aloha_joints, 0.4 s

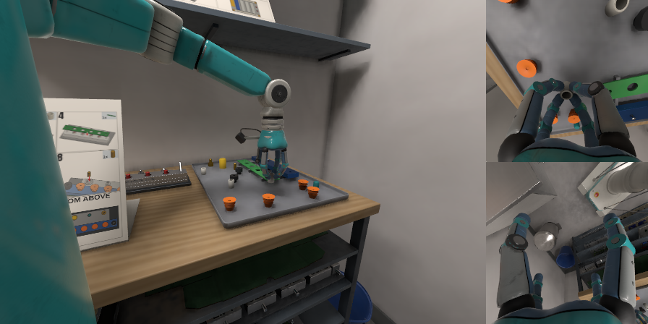R joints 86 54 -69 103 -83 93 158, 448 -181 1047, 0 0 -100, 0 100 0, 126, tips 0 -73 123, 72 0 123, 0 72 123, -72 0 123. L joints 91 68 -106 82 108 -66 -51, 520 403 947, 1 0 -100, -23 97 0, 16, tips 0 14 123, 15 0 123, 0 -15 123, -14 0 122. Torso joints 475. Base. Head 50 15. Camera 137 72 1117, 62 74 -26, 77 -64 0
[1.582, 1.187, -1.844, 1.425, 1.885, -1.144, -0.895, 0.13, 0.000, 0.014, 0.123, 0.015, 0.000, 0.123, 0.000, -0.015, 0.123, -0.014, 0.000, 0.122, 1.495, 0.935, -1.204, 1.804, -1.451, 1.615, 2.753, 1.00, 0.000, -0.073, 0.123, 0.072, 0.000, 0.123, 0.000, 0.072, 0.123, -0.072, 0.000, 0.123, 0.475, 0.000, 0.000, 0.000, 0.872, 0.262]

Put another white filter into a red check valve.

[1.595, 1.194, -1.832, 1.424, 1.890, -1.171, -0.899, 0.01, 0.000, 0.011, 0.122, 0.010, 0.000, 0.121, 0.000, -0.010, 0.121, -0.011, 0.000, 0.121, 1.492, 0.935, -1.205, 1.805, -1.453, 1.613, 2.753, 1.00, 0.000, -0.073, 0.123, 0.072, 0.000, 0.123, 0.000, 0.072, 0.123, -0.072, 0.000, 0.123, 0.476, 0.000, 0.000, 0.000, 0.871, 0.262]
